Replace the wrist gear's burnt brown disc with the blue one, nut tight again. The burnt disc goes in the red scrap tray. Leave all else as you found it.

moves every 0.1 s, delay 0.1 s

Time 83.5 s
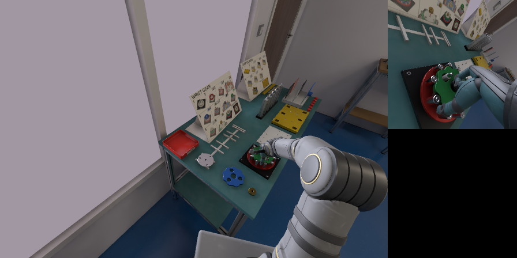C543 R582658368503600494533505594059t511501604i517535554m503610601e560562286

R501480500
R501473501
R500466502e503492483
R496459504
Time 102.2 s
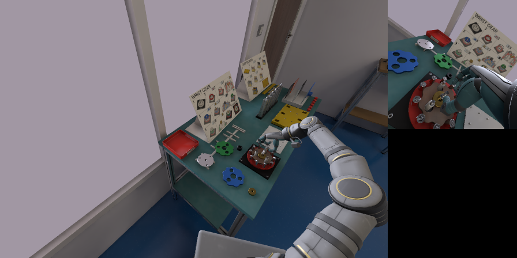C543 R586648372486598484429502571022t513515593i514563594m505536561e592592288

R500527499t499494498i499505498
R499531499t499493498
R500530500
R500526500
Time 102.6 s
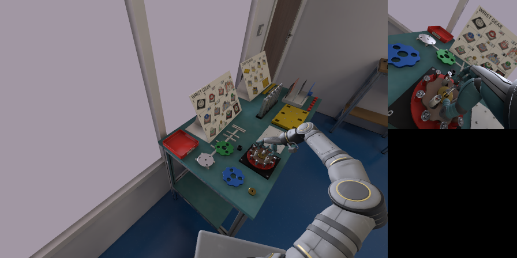C543 R586656372486598484429501571030t512510591i513569592m505537562e593595288

R500520501
R500514500
hold
R500503500
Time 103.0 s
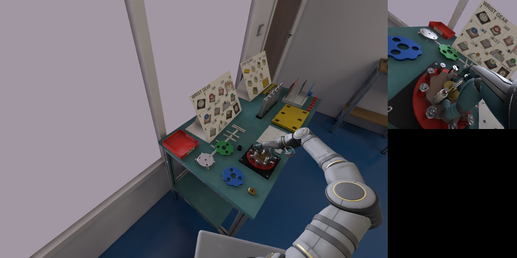C543 R586662372487598484429502571031t512509591i513569592m505537562e594598289

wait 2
Rt501505500i501496500
R500501500
Ri501495500
R499500500t500505500i500495500
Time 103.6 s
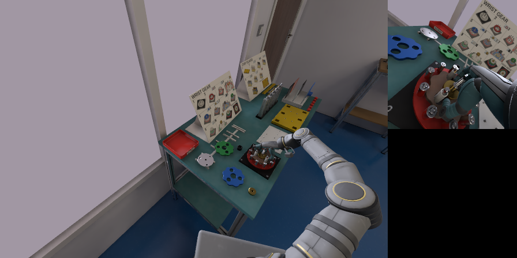C543 R586663372487598484429502571028t513511591i513566592m505537562e594598289

Rt500504500i500495500
R500500500i500500499
Rt500500499i500498499
Rt500502499i501495498m500500498
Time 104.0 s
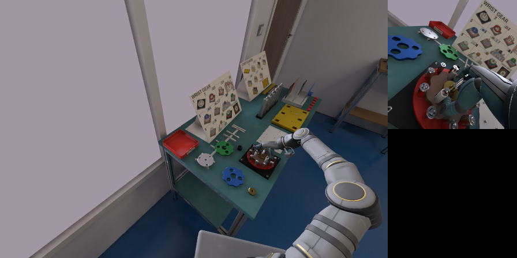C543 R586663372487598484429502571023t513515591i513564592m505537562e594598289

Rt500504499i501493498m500500497
hold
Rt501505499i501494499m500500497
hold
Rm500500497
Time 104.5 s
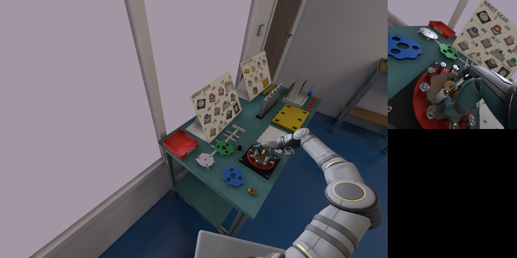C543 R586663372487598484429502571022t513515590i514563591m505537558e594598289

R500497500
R500493500
R500486500t500505499i501493498m500500498
R500478500
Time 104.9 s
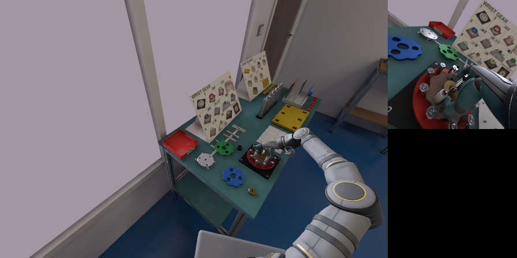C543 R586661372487598484429502571022t514515590i514563591m505537556e594598289

R500471500
R501467500m500501498
R500463499
R499459498500501500500
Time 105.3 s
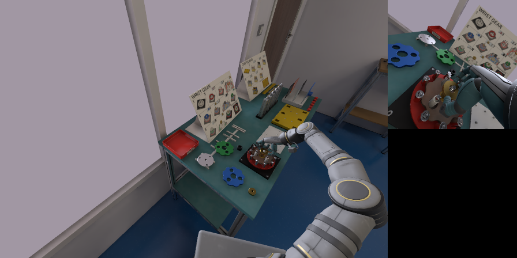C543 R586653372487598485429502571022t514515590i514563591m505537554e593595288

R494460487500504500500
R488469467500508501500
R482480448500512501500
R477490437499515501500e496451428
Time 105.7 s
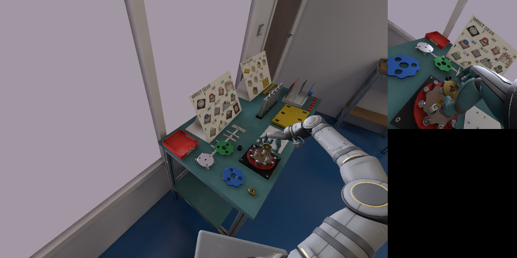C543 R584642367486598486433501574023t514515590i514563591m505538553e593586283

R475504436499516501500
R476520440498515501500
R482537453499512501500
R489552470
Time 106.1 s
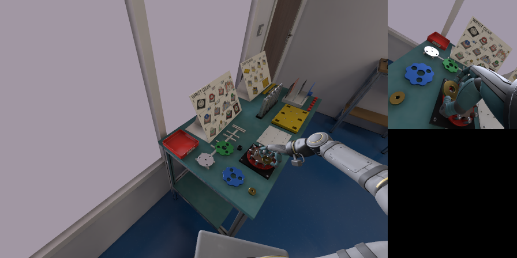C543 R576643348483598488446501584023t514515590i514563591m505538553e591572262

R495560486499504500500
R498561495
R499554498
R500543499500500500500
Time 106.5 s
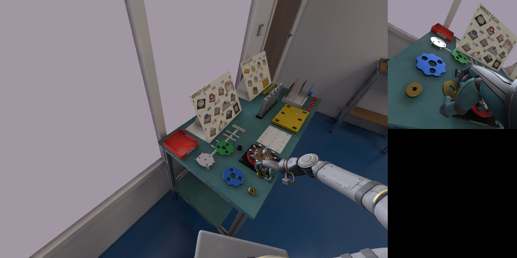C543 R574661343482598488451501587023t514515590i514563591m505538553e594575259

R500531499
R500521499
R500513499
hold
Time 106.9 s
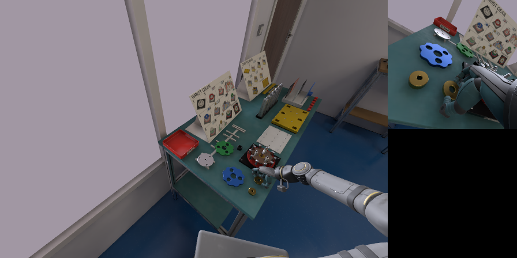C543 R574671342482598488451501587023t514515590i514563591m505538553e598581262

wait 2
Rt500503500i501495499
Rt500501500i500498500
Rt500499500i500501500
Rt500498500i500501500
Rt499498500i500502500
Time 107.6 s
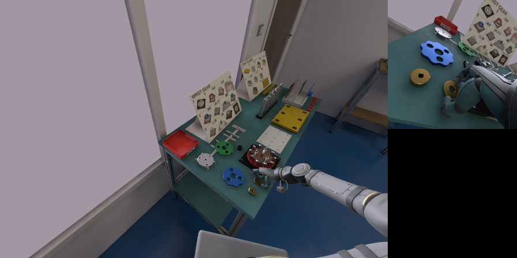C543 R574672342482598488451501587023t514515591i514564592m505538553e598582262

Rt500497500i500502500
Rt497495501i499506500m500500501
Rt498494501i499506500m500499505
Rt499494501i499504500m500500505
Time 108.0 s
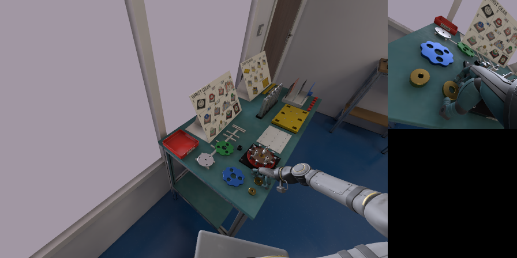C543 R574672342482598488451501587029t513512591i513568592m505538553e598582262

Ri500501500m500500505
R501501499t500495500m500500505
R501497499
R501490499
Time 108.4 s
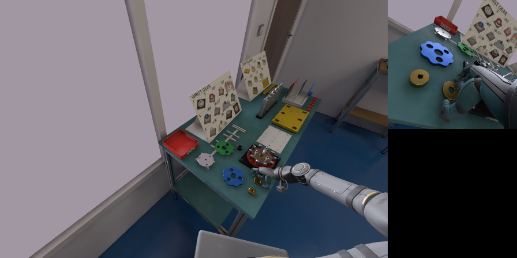C543 R574672342482598488451502587033t513508591i513570592m505537560e598581263

R501478500m500500501
R501466500t500502500m500500501
R501454500t500503500
R501447500
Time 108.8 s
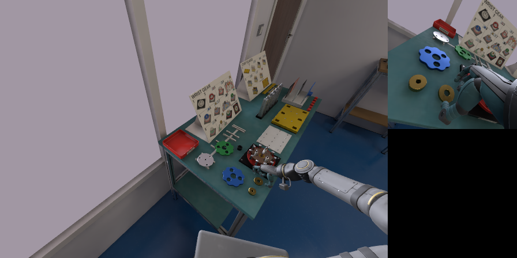C543 R575665342482598488451501587035t512506591i513570592m505537562e596578260

R502445503500503499500
R503450507500506498500
R503463511501509498500t500501500
R503477513501511497500
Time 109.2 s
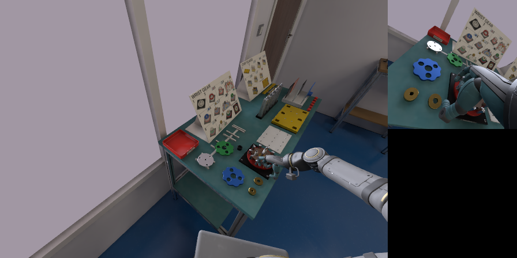C543 R576648343483598489454502589033t512508591i513570592m505537562e590570256

R503489511
hold
R501499503
R500500501500501500500
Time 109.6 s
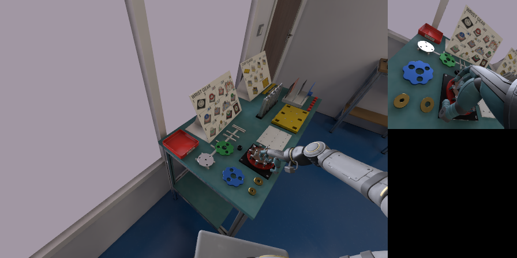C543 R576644346485598491461502592032t513509591i513570592m505537562e586566256

R500500500
hold
Rt502500503i504492504m500494505
Rt503497508i506488506m500498509
Ri505485503m499507516
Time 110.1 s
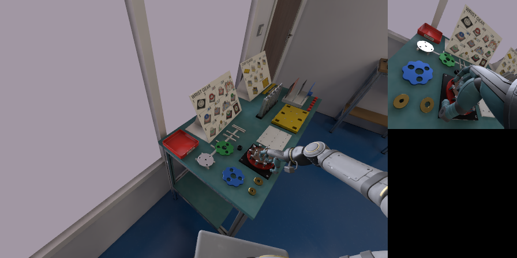C543 R576644346485598492462502593028t514508595i517564595m505533567e585566256

Rt501495507i502478490m499512518
Rt499494505i499478488m499514517
Rt499493504i498481485m500518514
Rt499492502i498485483m500521512
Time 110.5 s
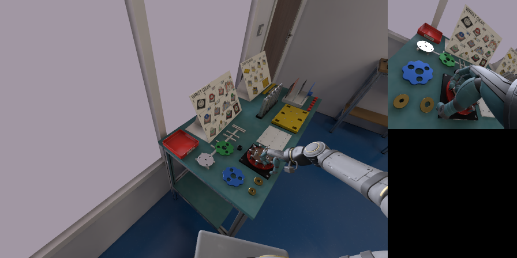C543 R576644346485598492462502593029t515502602i518541587m504546587e585566256

Rt499492501i498488482m500524509
Rt499492500i499494484m500526506
Rt499492499i500499488m500527502
Ri500502491m500522500
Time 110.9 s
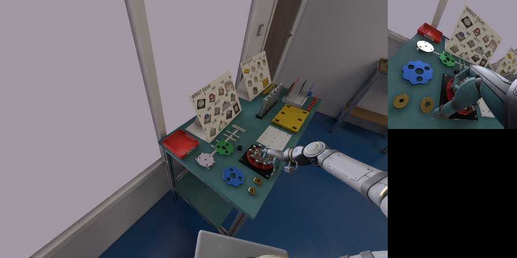C543 R576644346485598492462502593047t513492604i516528565m504576599e585566256

Ri501504493m500517500
Ri501505494m500512500
Ri501505495m500510500
Rm500510500
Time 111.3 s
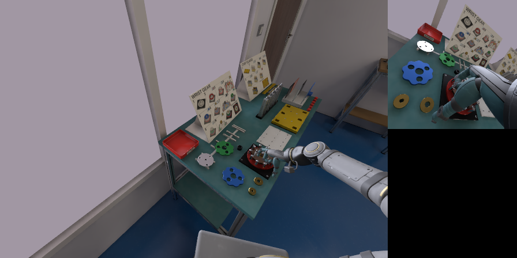C543 R576644346485598492462502593065t513489603i517533556m504599599e585566256

R500499501m500509499
R501492504500503499500m500509498
R502486509501507498500m500509497
R505484516501514496500m500509497
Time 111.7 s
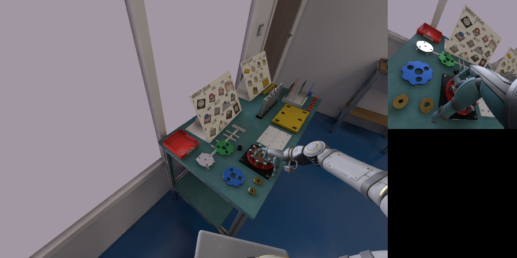C543 R576643347485599492463502593072t513488603i518535554m504611598e585565256

R507487522501519494500
R508492527500522493500
R509496529500524493500
R509499529500524492500
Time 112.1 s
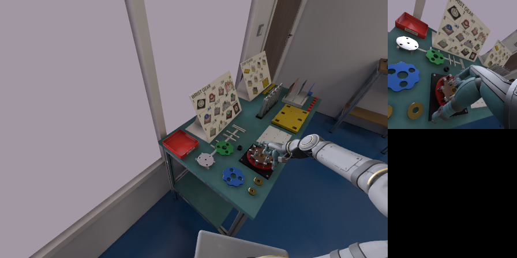C543 R579640353490599494483504598076t513488603i518535554m504618595e578561260

R509499529500524492500
R509499529500524492500
R509499529499524492500
R509503528499524492500
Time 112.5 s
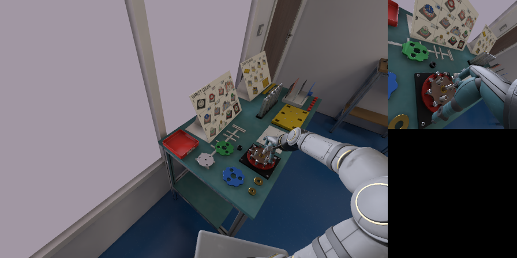C543 R581640362496600495509505599076t513488603i518535554m504618595e569557268

R508507526498522493500
R506512519499516494500
R504516511
R502514504
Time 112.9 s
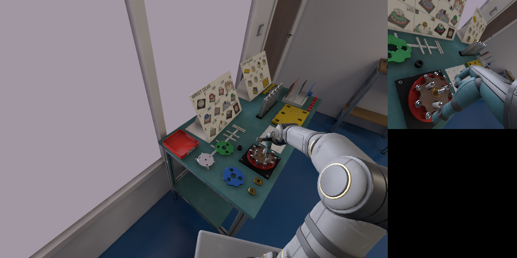C543 R584642369502600494531505595076t513488603i518535554m504618595e562558278

hold
hold
hold
hold
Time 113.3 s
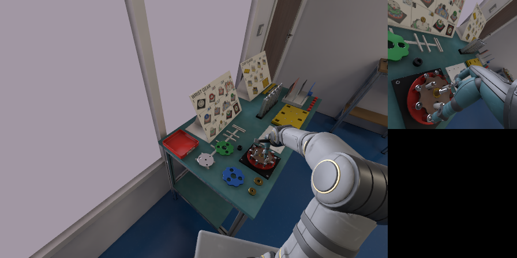C543 R584645370503600494533505594076t513488603i518535554m504618595e561559281

hold
R500509501
R499518502500499500500
R499528502
R499534501
